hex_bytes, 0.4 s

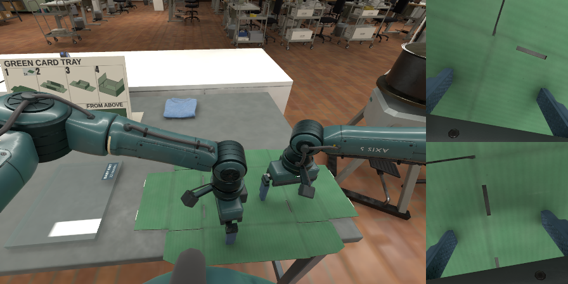R 200 469 314, 0 100 1, -99 0 -16, 110. L 30 469 244, 0 100 0, -16 0 99, 109. Base. Head -6 41. Camera 483, 0 66 75, 100 0 0

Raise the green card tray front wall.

7D48047F58008008000008397396C77AB7F6938000800800800800800
